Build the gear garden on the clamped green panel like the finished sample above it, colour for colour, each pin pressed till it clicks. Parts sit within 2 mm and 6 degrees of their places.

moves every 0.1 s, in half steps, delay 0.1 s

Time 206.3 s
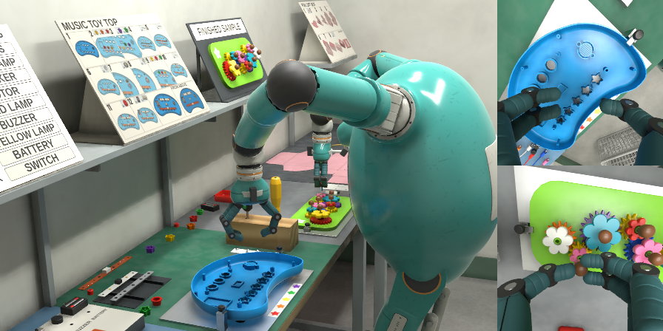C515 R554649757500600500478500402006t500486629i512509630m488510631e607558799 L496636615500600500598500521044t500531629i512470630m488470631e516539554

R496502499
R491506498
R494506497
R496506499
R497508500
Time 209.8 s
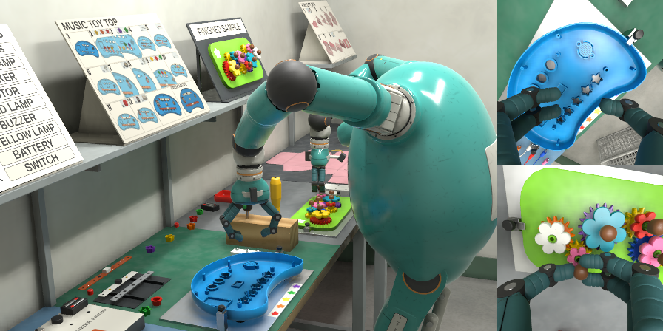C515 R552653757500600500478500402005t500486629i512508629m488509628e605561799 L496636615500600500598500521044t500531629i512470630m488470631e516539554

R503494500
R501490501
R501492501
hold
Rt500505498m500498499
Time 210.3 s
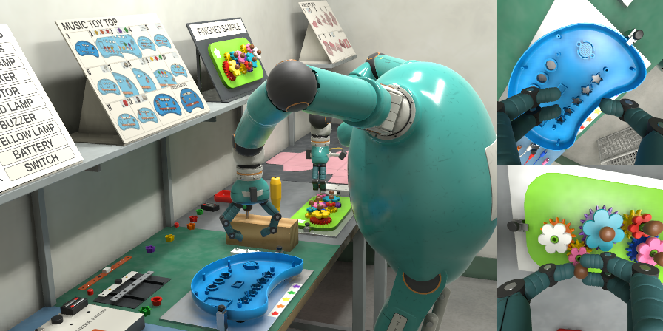C515 R553651757500600500478500402005t500486630i512508630m488509629e606560799 L496636615500600500598500521044t500531629i512470630m488470631e516539554

hold
hold
R501502501
R506504503t500503498m500497499
R506506503t500502499m500498500
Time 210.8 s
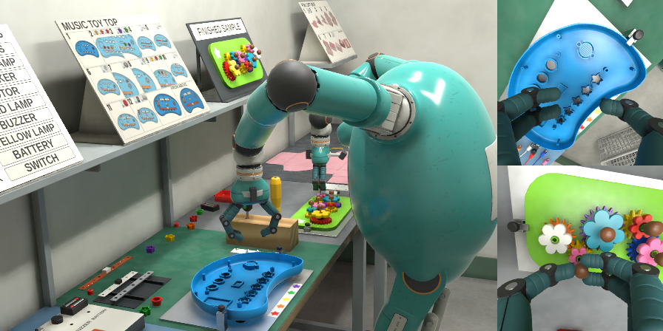C515 R553651757500600500478500402005t500487630i512508630m488510629e606560799 L496636615500600500598500521044t500531629i512470630m488470631e516539554

R501506501
hold
R500502500
hold
hold
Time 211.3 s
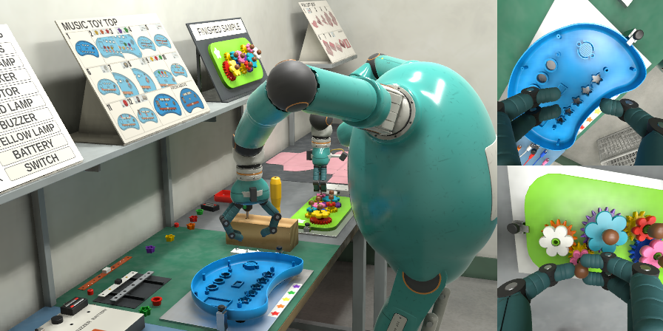C515 R553652758500600500478500402006t500486630i512508630m488510630e606560799 L496636615500600500598500521044t500531629i512470630m488470631e516539554

R500504500
R500506500
R500506500
R501506501
hold
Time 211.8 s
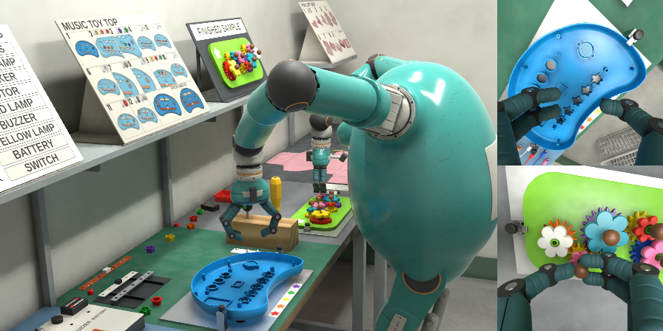C515 R553653758500600500478500402006t500486630i512508631m488510630e606561799 L496636615500600500598500521044t500531629i512470630m488470631e516539554

R500504500
hold
hold
Rt500504498
Rt500504497
Rt500503498
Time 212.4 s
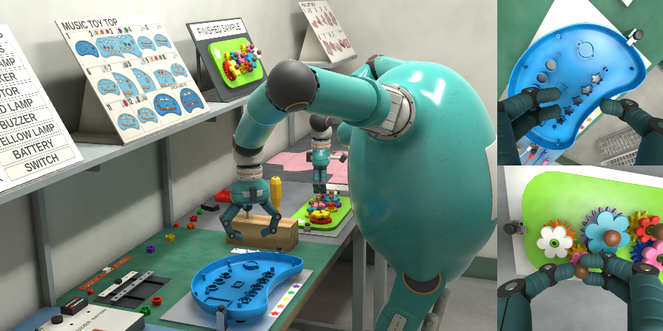C515 R553654758500600500478500402005t500486630i512508630m488509630e606561799 L496636615500600500598500521044t500531629i512470630m488470631e516539554

Rt500501500i500499500m500499500
Rt500499500i500501500m500501500
R500500500t500497500i500502500m500502500
R500498500t500496500i500504500m500504500
Rt500495500i500505500m500505500
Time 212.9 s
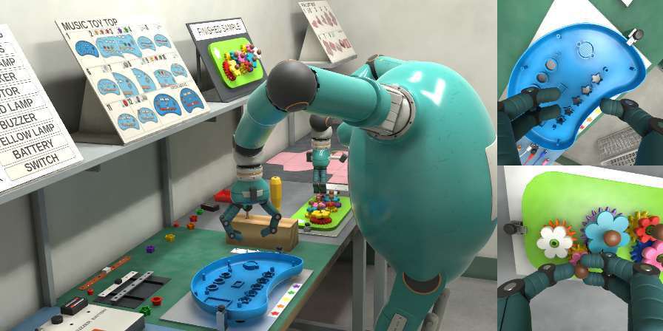C515 R553654758500600500478500402008t500485630i512509631m488510629e606561799 L496636615500600500598500521044t500531629i512470630m488470631e516539554

R500494500t500495500i500510500m500508501
R499488501t500497500i500507500m500506501
R499480501
R505476510
R515476522
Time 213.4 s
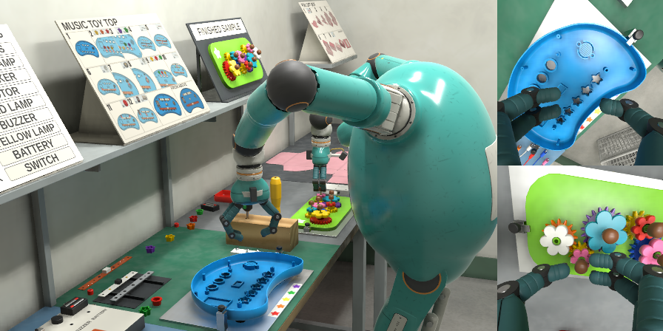C515 R553650758500600500478500402022t500479630i512519631m488518630e608559799 L496636615500600500598500521044t500531629i512470630m488470631e516539554

R533484547t500501500
R552496570e577470503
R571510582
R583516587
R586516590
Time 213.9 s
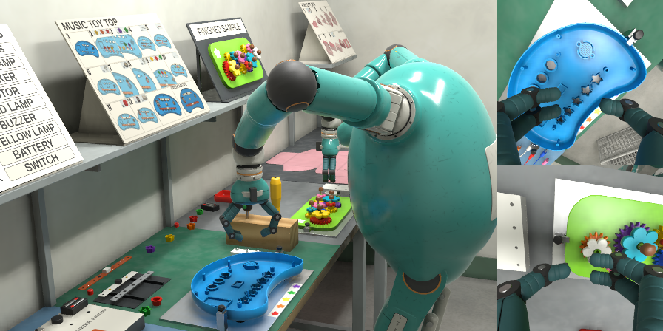C515 R564648772500600500478500402022t500480630i512519631m488519630e624553799 L496636615500600500598500521044t500531629i512470630m488470631e516540554

R581514592
R577512588
R568512577
R547514555
R527514533
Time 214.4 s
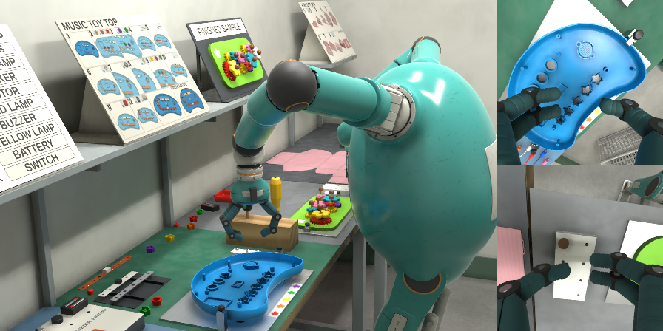C515 R586652796500600500478500402022t500480630i512519631m488519630e645547795 L496636615500600500598500521044t500531629i512470630m488470631e516540554

R511508515
hold
hold
R503516497
R507530495
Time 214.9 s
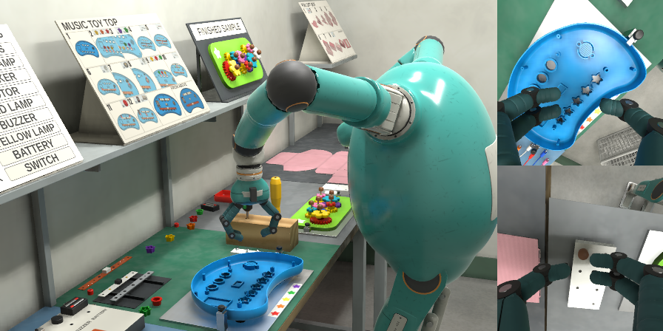C515 R590654800500600500478500402022t500480630i512519631m488519630e646547794 L496636615500600500598500521044t500531629i512470630m488470631e516540554

R505532494
R501526496
R501520499
R501514499
hold
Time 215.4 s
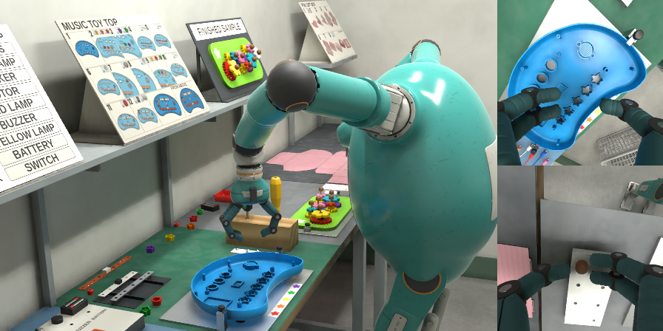C515 R591661799500600500478500402022t500480630i512519631m488519630e644550796 L496636615500600500598500521044t500531629i512470630m488470631e516540554

R500502500
hold
hold
Rt500504500i500496500m500496500
Rt500505500i500495500m500495500
Ri500495500m500495500
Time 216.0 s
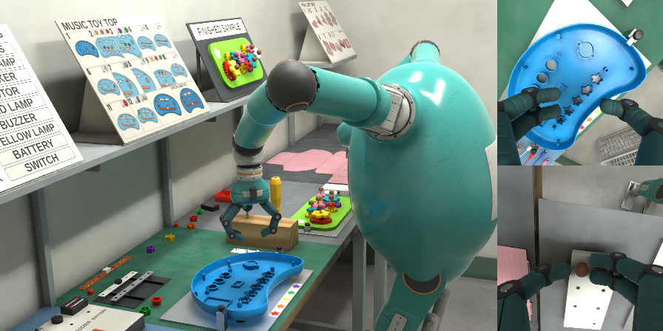C515 R591662799500600500478500402018t500482630i512517631m488517631e643550796 L496636615500600500598500521044t500531629i512470630m488470631e516540554

Rt500504500i500495500m500495500
Ri500495500m500495500
Rt500503499i500495500m500495500
Rt500498499i500495500m500501500
Ri500495500
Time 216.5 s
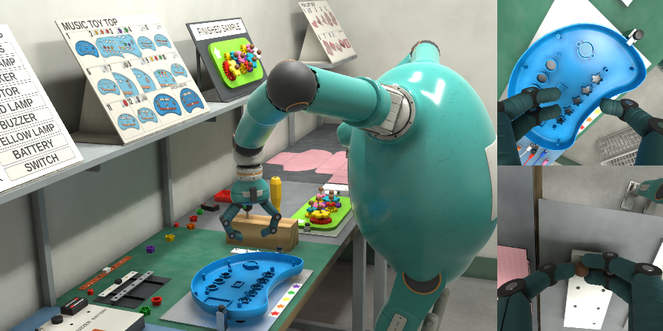C515 R591662799500600500478500402008t500486630i512510631m488512631e643550796 L496636615500600500598500521044t500531629i512470630m488470631e516540554

Rt500501499i500500499m500498499
Rt500505499i500500499m500496499
Rt500504499i500500499
R500498500i500498499
R499488499m500496498
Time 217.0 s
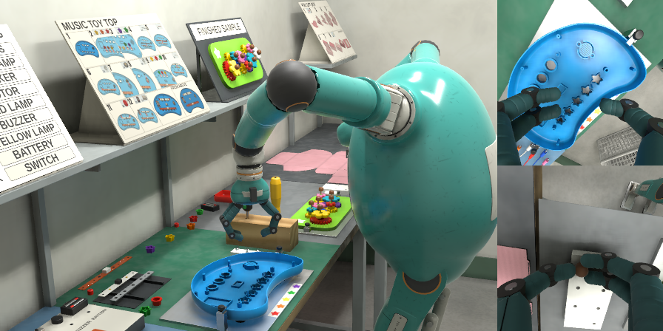C515 R591662799500600500478500402007t500486629i512509630m488512631e643550796 L496636615500600500598500521044t500531629i512470630m488470631e516540554

R496476496t500503499i500497499
R491468492500498500500t500503498
R482466481501496499500
R463470455500492500500
R441474429500488500500
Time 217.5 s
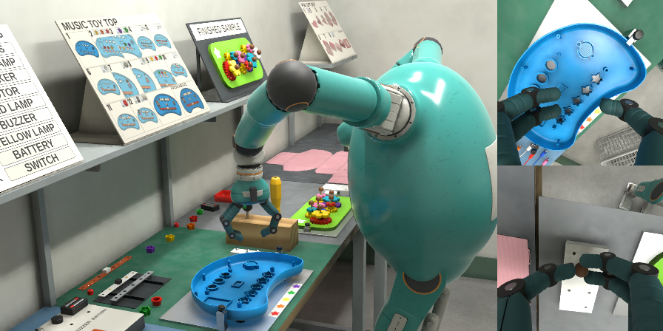C515 R588655796500600501480501402006t500486629i512508630m488511631e645548795 L496636615500600500598500521044t500531629i512470630m488470631e516540554

R424476408500482500500e437512518
R415478400500480500500
R418480403500482500500
R428484409499484499500
R449498434499488499500
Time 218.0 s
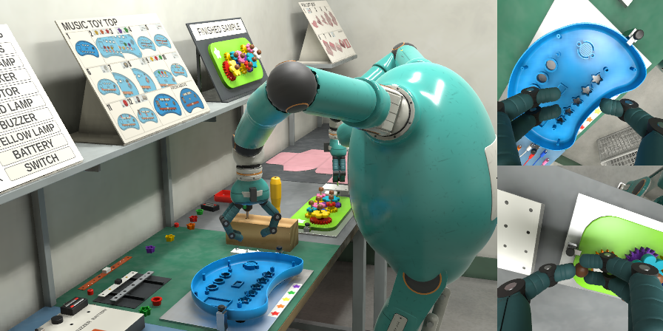C515 R567649771500600501496501400006t500487629i512508630m488511631e627552799 L496636615500600500598500521044t500531629i512470630m488470631e516540554

R472508463499494501500
R487508485
hold
hold
hold
R503504500
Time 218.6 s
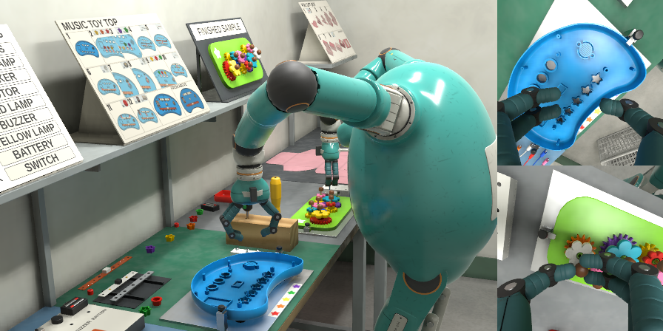C515 R561650763500600500501500400006t500487629i512508630m488511631e616556800 L496636615500600500598500521044t500531629i512470630m488470631e516540554

R507506501
R507506501
R503504500
R500502500t500503499i500499500m500495498
hold
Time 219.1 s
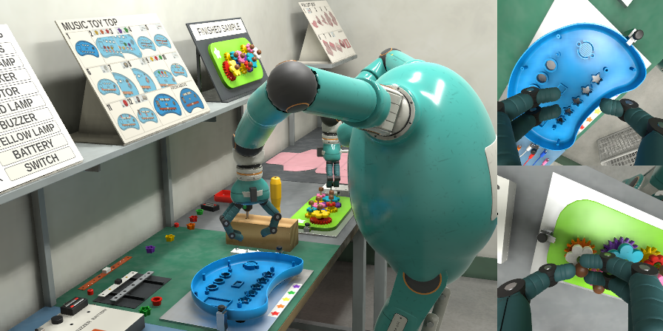C515 R562651763500600500500500400006t500487629i512507630m488511631e617557800 L496636615500600500598500521044t500531629i512470630m488470631e516540554

hold
R501504501
R501506501
R500506500
R500506497
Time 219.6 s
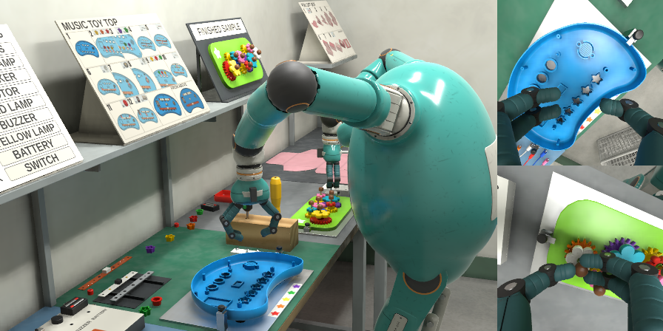C515 R562652764500600500501500400006t500486629i512508631m488511631e617557800 L496636615500600500598500521044t500531629i512470630m488470631e516540554

R501506499
R500506500
hold
hold
Rm500495497
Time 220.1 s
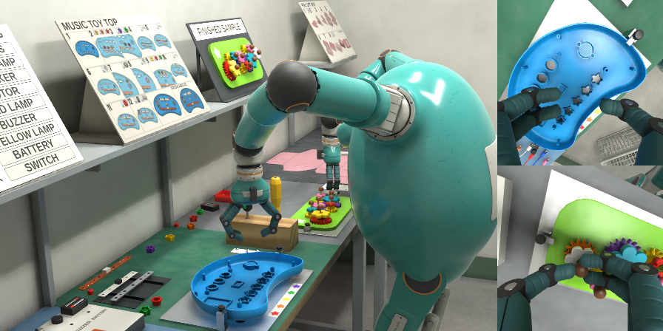C515 R562653763500600500500500400006t500486629i512508631m488511631e617558800 L496636615500600500598500521044t500531629i512470630m488470631e516540554

Rt500504498
Rt500503498m500496497
R501500501t500501500m500499500
R501498501t500499500i500501500m500501500
Rt500498500i500502500m500502500
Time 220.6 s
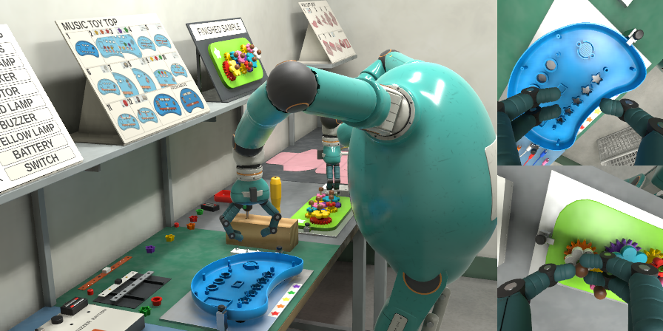C515 R562653764500600500500500400006t500486629i512508631m488511631e617558800 L496636615500600500598500521044t500531629i512470630m488470631e516540554

R499498501t500496500i500504500m500503500
R499496501t500495500i500505500m500504500
Ri500509500m500506500
R500492500t500498500m500504500
R501486499
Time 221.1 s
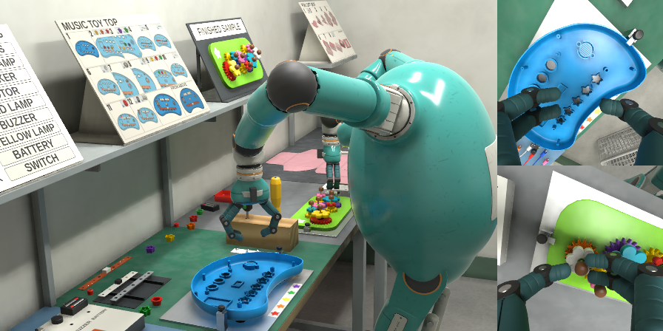C515 R562652764500600500501500400018t500481629i512515631m488517631e617557800 L496636615500600500598500521044t500531629i512470630m488470631e516540554

R500482500i500502500
R499484501501500499500
R499490501
hold
R500500500
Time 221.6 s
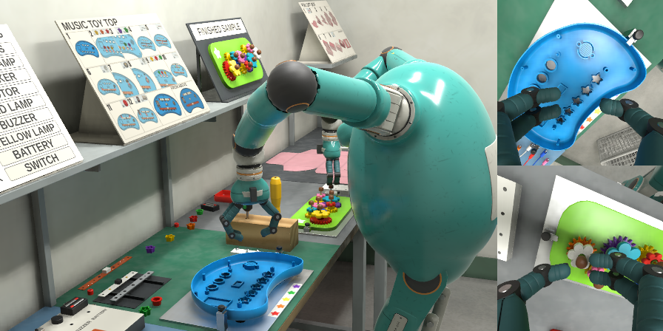C515 R562648764500600500501500400021t500480629i512518631m488518631e618555800 L496636615500600500598500521044t500531629i512470630m488470631e516540554

hold
Rt500505500i500496500m500495500
R500496497500498500500t500506500i500495500
R500492494500496500500i500495500m500495500
R498494496t500503500i500495500m500494500
Rt500503500i500495500m500495500
R500502500t500503500i500495500m500494500
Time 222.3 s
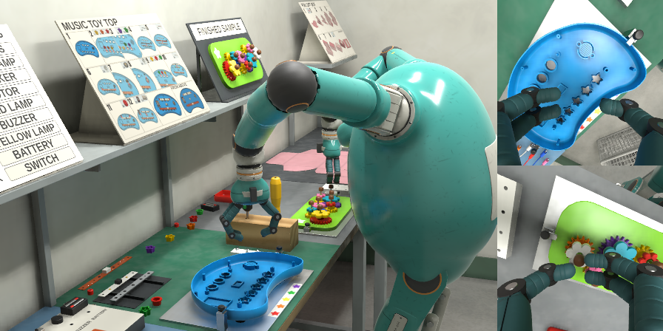C515 R562647763500600500502500400008t500486630i512512631m488511631e618555800 L496636615500600500598500521044t500531629i512470630m488470631e516540554

R500504500t500504500i500495500m500494500
R500512500t500504500i500495500
R500518500t500504500i500496500
R501524499t500504500
R500526500t500501499i500498499m500498499
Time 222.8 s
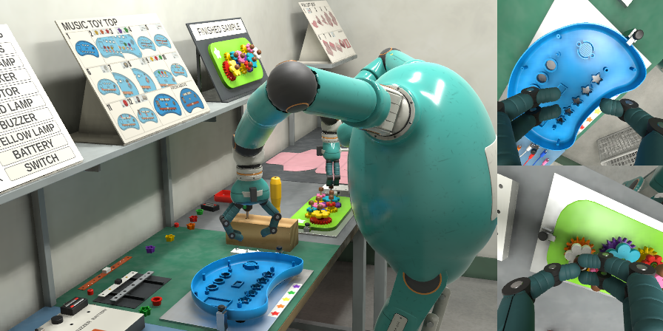C515 R562650763500600500502500400000t500493629i512505631m488505631e617556800 L496636615500600500598500521044t500531629i512470630m488470631e516540554

R500528500t500504497i500494496m500494496e487508499
R503528500t500509494i500490494m500490494
R504524501t500512493i500489493m500489493
R503512500t500510495i500491495
R503496497
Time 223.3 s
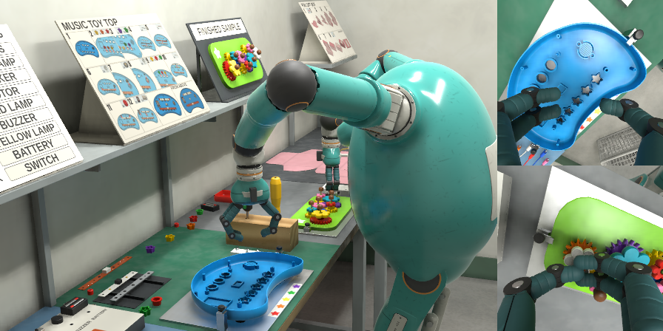C515 R562654763500600501502501400000t500496625i512501627m488501628e615558800 L496636615500600500598500521044t500531629i512470630m488470631e516539554

R501478496m500492496
R491464492500506500500
R478462485500514500500t500509495
R465480476500524500500t500508496i500493496m500493496
R455496472500528500500t500507496m500494496
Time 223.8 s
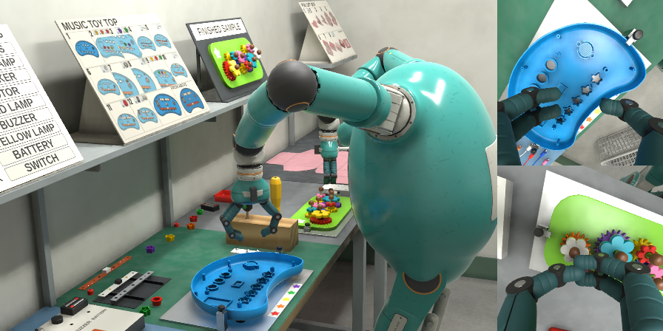C515 R559647761500600500495500400000t500497626i512501628m488501629e614556800 L496636615500600500598500521044t500531629i512470630m488470631e516540554

R468512479500520500500t500506497i500495497m500495497
R487520491500510500500t500505497
R499526499
R500530500
R501530499t500506496i500494496m500494496
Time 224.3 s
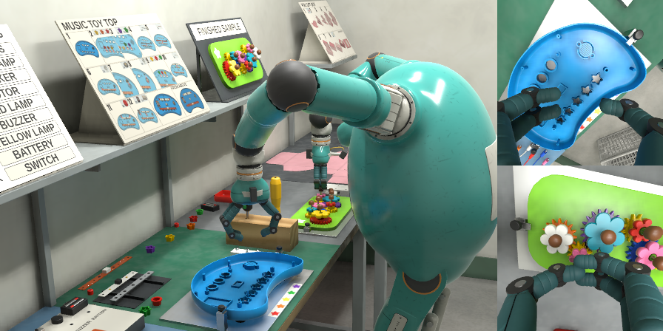C515 R553651757500600500482500402000t500497626i512501629m488501629e606560799 L496636615500600500598500521044t500531629i512470630m488470631e516540554

R503528500t500507496i500493496
R503524500t500509495i500491495m500492495
R503514500
R503498500
R503478497
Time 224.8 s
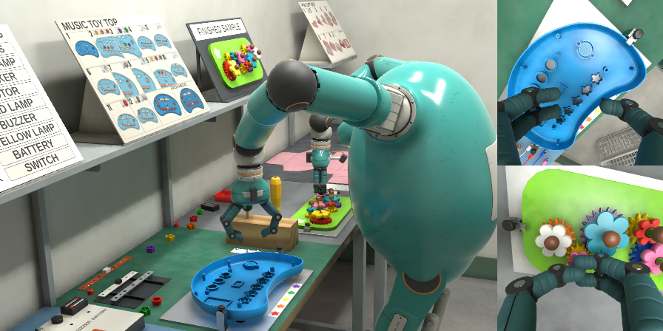C515 R553654757500600500482500402000t500497625i512500628m488501628e605562799 L496637615500600500598500521044t500531629i512470630m488470631e516539554

R505462491500486500500t500508496i500493496m500493496
R509458487501468501500t500504499i500496498m500496498
R515476481500450500500t500504498i500496497e501480499
R519494474499434499500t500504498i500497497e496488499
R521500471499424499500t500504498i500497497m500496497e494496497
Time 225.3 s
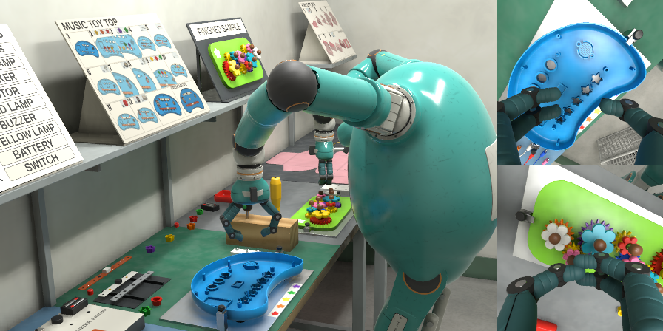C515 R556647753500600501511501401000t500497627i512501629m488501629e606557799 L496636615500600500598500521044t500531629i512470630m488470631e517540554

R523500472500426500500i500496497e496498499
R519502477500442500500t500505497i500495497m500495497
R515502484500462500500i500494497
R507500493500480500500
Ri500495497
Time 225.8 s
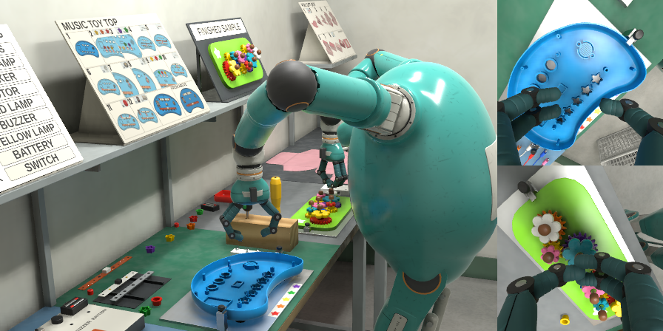C515 R561647747500600501560501420000t500497627i512502629m488502630e605557798 L496636615500600500598500521044t500531629i512470630m488470631e516540554

Rt500504498i500496497m500496497
R500500500500500500500
hold
Rm500495497
Rt500505497
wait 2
R500512500
R499524501
R499530501
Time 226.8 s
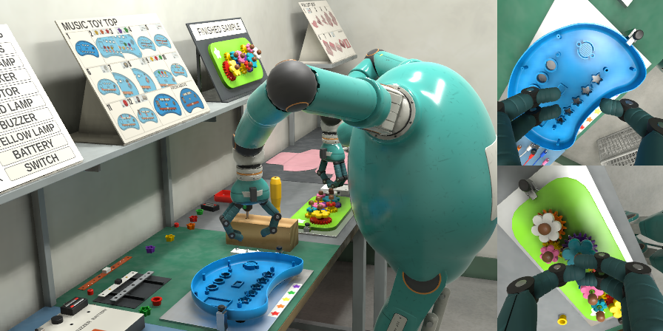C515 R560648747500600501561501421000t500497627i512502629m488502629e605557798 L496636615500600500598500521044t500531629i512470630m488470631e516539554

R499530501
R500530500i500495496m500494496
R501528499t500506497i500494496
R503524500t500508495i500492495m500492495
R503516500t500509495i500491495m500491495
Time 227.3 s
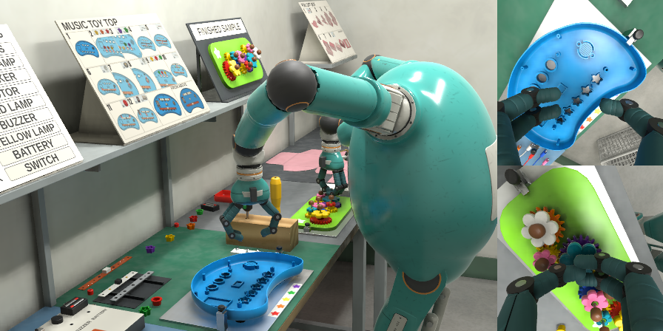C515 R560654747499600501561501421000t500498625i512502628m488501628e603561798 L496636615500600500598500521044t500531629i512470630m488470631e516539554

R501498499t500509496
R501478496
R498464485t500508496i500493496m500493496
R495464470t500503499i500496498m500496498
R492480452
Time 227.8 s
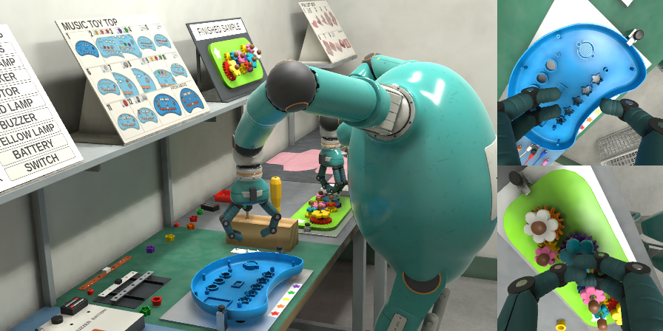C515 R560650746500600500561500421000t500498626i512501629m488501629e603559798 L496636615500600500598500521044t500531629i512470630m488470631e516540554

R492498444t500502499i500497498m500497498
R494512459
R496520480t500503498e474514493
R500526494t500504498i500496497m500496497e487514496
R500530500e494518497
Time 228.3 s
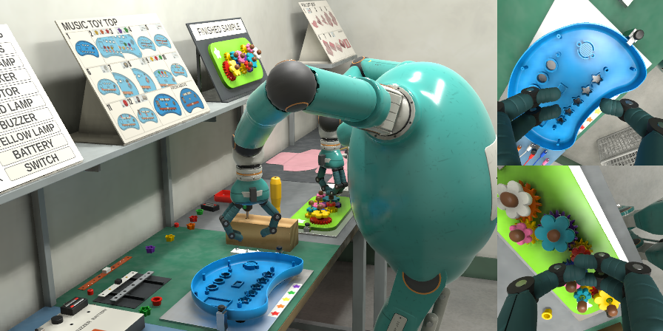C515 R558650735500600501561500421000t500497627i512502629m488502630e592563795 L496636615500600500598500521044t500531629i512470630m488470631e516540554

R500528500t500505497i500495497m500495496
R503526500t500507496i500494497m500493496
R503524500t500509495i500492496m500492495
R503516500t500509495m500491495
R503500500
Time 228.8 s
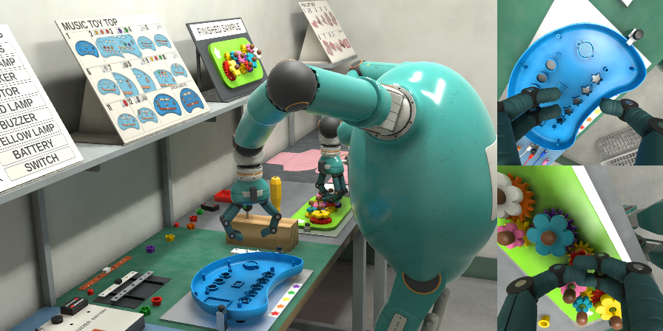C515 R558654735499600501561501421000t500498625i512501627m488501628e591565795 L496636615500600500598500521044t500531629i512470630m488470631e516539554

R501480501
R489466500t500506497i500494497m500494496
R474462495t500502499i500497498m500497498
R460478487t500502500i500498499
R451494485t500503499i500497498
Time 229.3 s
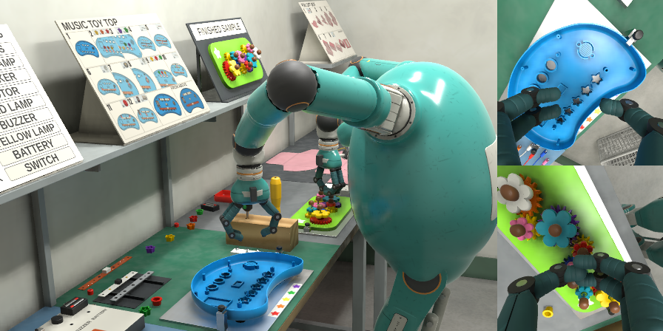C515 R555648735500600500561501421000t500498626i512501629m488501629e591562794 L496636615500600500598500521044t500531629i512470630m488470631e516540554

R464512489t500504498i500495497m500495497
R483522495i500496497m500496497
R496528499
R499530501
R500530500t500505498i500495498m500495497
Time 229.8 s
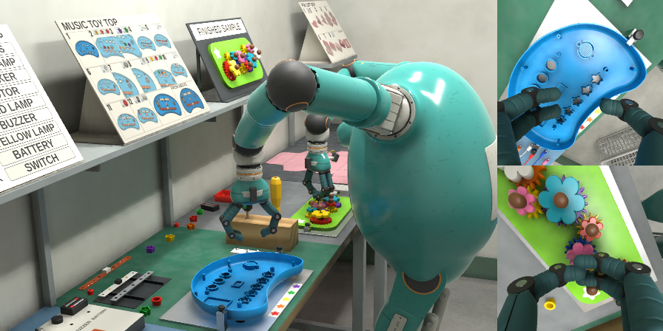C515 R548651732500600501561500421000t500498626i512501628m488501629e584564791 L496636615500600500598500521044t500531629i512470630m488470631e516539554

R501528501t500507496i500494497m500493496
R501524501i500493497m500492495
R501516501t500508495i500492496
R501500501i500492497m500492495
R500480500499496499500
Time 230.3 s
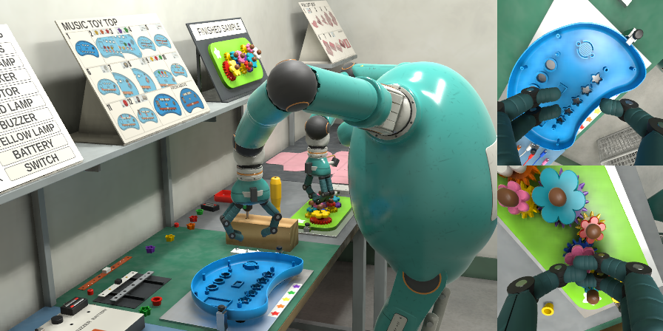C515 R548654732500600501561501421000t500498625i512501626m488501628e583567791 L496636615500600500598500521044t500531629i512470630m488470631e516539554

R494464495500482500500t500506497i500494497m500493496
R489460485500464500500t500503499i500496498m500496498
R483476471500442500500i500497498e468476481
R479492464500430500500t500503499i500497498m500497498
R482500467500438500500t500502499i500497498m500497498
